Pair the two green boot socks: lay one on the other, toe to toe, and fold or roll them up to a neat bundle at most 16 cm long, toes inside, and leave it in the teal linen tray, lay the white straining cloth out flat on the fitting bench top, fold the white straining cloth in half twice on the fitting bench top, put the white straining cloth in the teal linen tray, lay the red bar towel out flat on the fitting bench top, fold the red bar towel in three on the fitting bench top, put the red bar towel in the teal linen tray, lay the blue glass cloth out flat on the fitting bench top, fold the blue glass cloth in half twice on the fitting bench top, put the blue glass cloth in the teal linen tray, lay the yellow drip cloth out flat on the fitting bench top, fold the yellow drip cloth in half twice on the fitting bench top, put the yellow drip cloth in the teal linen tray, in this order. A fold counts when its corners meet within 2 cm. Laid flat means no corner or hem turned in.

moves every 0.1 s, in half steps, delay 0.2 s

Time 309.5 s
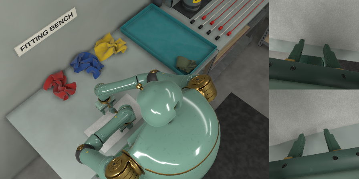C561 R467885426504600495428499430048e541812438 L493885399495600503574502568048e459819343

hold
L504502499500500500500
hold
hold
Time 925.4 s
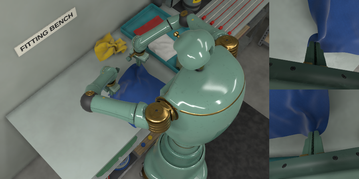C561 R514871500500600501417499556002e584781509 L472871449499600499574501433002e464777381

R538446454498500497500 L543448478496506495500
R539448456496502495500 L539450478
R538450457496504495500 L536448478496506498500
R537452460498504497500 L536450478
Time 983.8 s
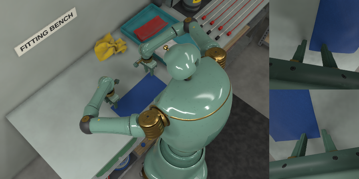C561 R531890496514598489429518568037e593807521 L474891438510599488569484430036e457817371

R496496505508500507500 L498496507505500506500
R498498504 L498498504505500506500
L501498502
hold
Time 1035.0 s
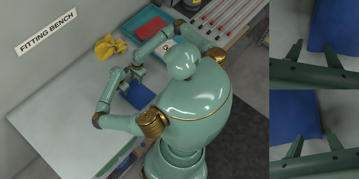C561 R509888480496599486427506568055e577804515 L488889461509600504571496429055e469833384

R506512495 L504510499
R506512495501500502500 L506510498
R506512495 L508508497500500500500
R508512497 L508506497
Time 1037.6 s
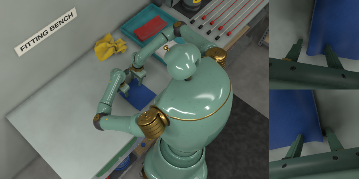C561 R509893480495599487428505569055e577808514 L488893461510599503570495429055e470835383

R506502495500500500497 L506500498500500500497
R506504495500500500500
R506504495503500500497 L508502497
R508504494 L509500496501502502497
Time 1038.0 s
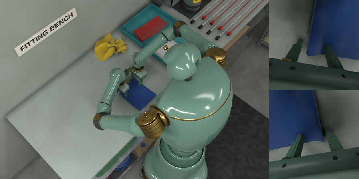C561 R509893480494599488427504569053e577808514 L488893461511599502571494429054e470835384

R508504494500500500497 L511500494
R508504494 L509500496501500502497
R508504494502500499497 L509502496
R508504494 L509502496502500499497
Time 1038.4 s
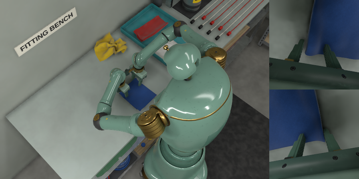C561 R510893480493599488428504569046e578808515 L489893460510599502570494429049e470835383

R508504494501500502497 L508500494
R508504494 L509502496500500500497
R508506494502500499497 L509502496
R508506494 L506502495501502502497
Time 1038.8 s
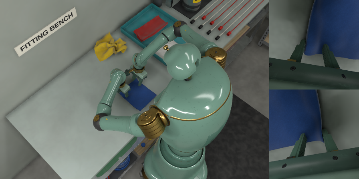C561 R511893479493599488428504569040e578808515 L490893460511599503571494430043e470836382

R508504494502498499497 L506502495
L506502495501500502497
R508506497501500502497 L506502495
R508504494 L506502495500500500497
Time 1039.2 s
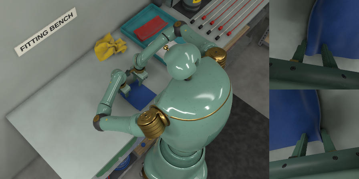C561 R511893478494599488427504569034e578808515 L490893459511599503570494429037e470836382

R508506494502500499497 L506502495
R508506494502500499500 L505504496498500501497
R508504494502500499497 L506504495
R508504494 L506502495501500502497
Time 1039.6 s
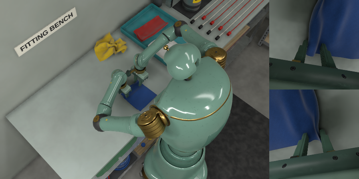C561 R512893478494599488427504569029e578808515 L491893458511599503570494429031e470836382

R508506494501500502497 L505502494
R508506494 L505502494500500500497
R511504494502500499497 L506504495
R511506494 L505504496500500503497
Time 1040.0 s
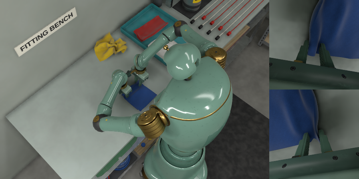C561 R513893477493599488428503569024e579808515 L492893458511599503570494429027e470836381

R508506494502498499497 L506502495
R508506494 L505504494500500500497
R508506494500500500497 L504504495
L502504496500500500497
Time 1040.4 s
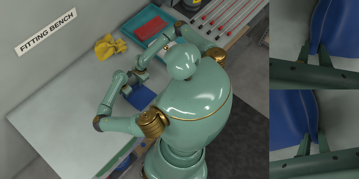C561 R513893476494599488427504569019e579808515 L493893457510599503570495429022e470836381

R506506498502500499497 L503504498
L503504498500500503497
R506504498503500500497
L503504498498500501497
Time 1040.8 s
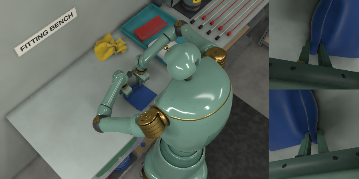C561 R514893476493599488427504569015e579808515 L493893457511599503570494429019e470836380

R504506499502500499497
L500504497500500500497
hold
L502504499501500502497
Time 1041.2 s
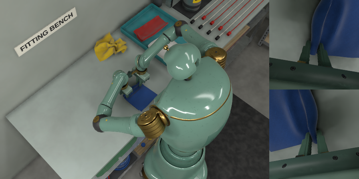C561 R514893476493599488428503569014e579808515 L493893457511599502570494429018e470836381

hold
hold
R504498499 L502496496
R504488499 L502488496
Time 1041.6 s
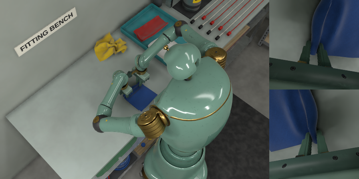C561 R514893476493599488428504569014e579808515 L493893457511599503570495429017e470836380

R504478499500498500497 L503476498500498503497
R503468498500498500497 L506466498501498504500
R503462498502500499497 L506462498501500504500
R500456500503500500500 L503458500501500504500
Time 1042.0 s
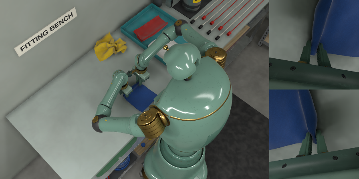C561 R514890476494599488427504569012e579806516 L493890456510599503571495430016e469835380

R498452501 L500454500501500504500
R500450503504500502500 L500452503504500505500
R500450503505500504500 L500450503504500505500
R498452501505500504500 L499450506504500505500
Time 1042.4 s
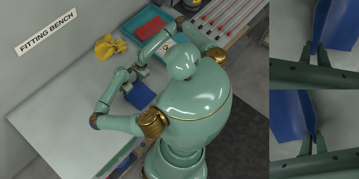C561 R513881476493599488427503568012e580800517 L493881456507600504571498430016e466829382

R498456504505498504500 L498452507504500505500
R497458502505500504500 L498454507504500505500
R495460504505500504500 L496458508504500505500
R494464505506500505500 L494462509505500506500
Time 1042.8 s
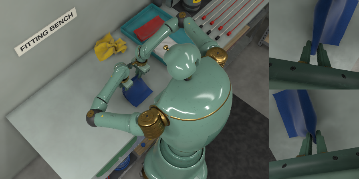C561 R512870478490599491427499568012e581793518 L492871457504600507571502430016e463823383

R488468511508500507500 L491466514506500508500
R484470515508500507500 L486466521507500510500
R476470521509500508500 L480468527509500508500
R471472524509500508500 L476470531509500508500e514508529
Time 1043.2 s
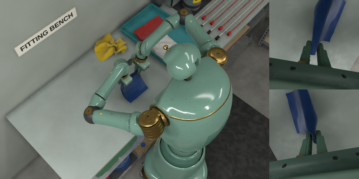C561 R510862480486599495427493568012e581787518 L490862460500599511571508430016e461817385

R467474530509500508500 L470472533509500508500
R467478532509500508500 L468476534507500510500
R467480532509500508500 L469478536510500510500
R468484531507500510500 L471480534510500510500
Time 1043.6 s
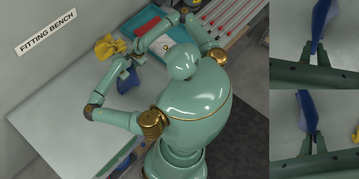C561 R503856486480598501428485567011e581784518 L483856466494598517570516430016e461814387

R470492530508498511500 L471486532510500510500
R470498527510498510500 L470490530510500510500
R469500526509500508500 L470494530510502510500
R467500522509500508500e461530482 L473496530510502510497
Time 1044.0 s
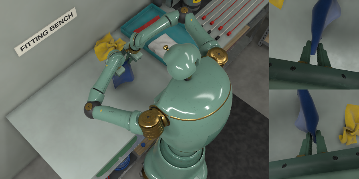C561 R496853493474596507429476566011e580784517 L476853474488597523568525432016e462813390

R468504521510498510500 L474500532510500510500
R470504520510496510500 L476502535510500510500
R473510518507496510500 L481502532509502508500
R477512512506496508500 L486502525510504507500
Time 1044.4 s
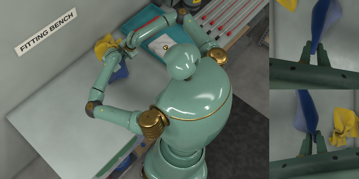C561 R488853500468594513430467564011e578785516 L468853481481594529566534433016e463815391

R485512504505496506500 L493502520509502506500
R491508494504496505500 L499500516506502505500
L507494510
R507502482 L514492502
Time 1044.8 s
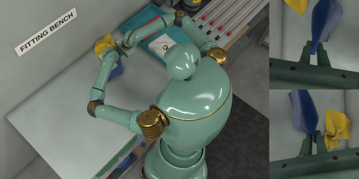C561 R481855506462591517432460562011e576789515 L462854487477591534564541435016e465818393

hold
hold
hold
hold
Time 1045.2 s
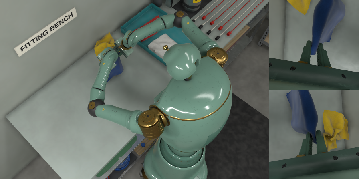C561 R480856508461590518433459562011e576789515 L460855488475591535564542436016e465818394

hold
R512492473498496497500 L525480496500506497500
R519482468495496494500 L528470494498506494500
R524470465493496490500 L533460490497506492500
R528466461489494488500 L538456484493506490500
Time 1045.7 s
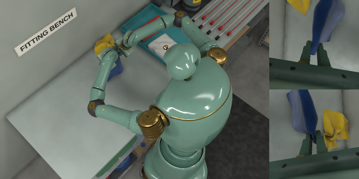C561 R480856508462591518433459562011e576789515 L460855488476591534565541436016e465818394

R534466459486494485500 L542456479490506487500
R539472456485494484500 L545462476489506486500
R540482453488494484500 L548470474489506488500
R540490453490494487500 L548478471491506492500
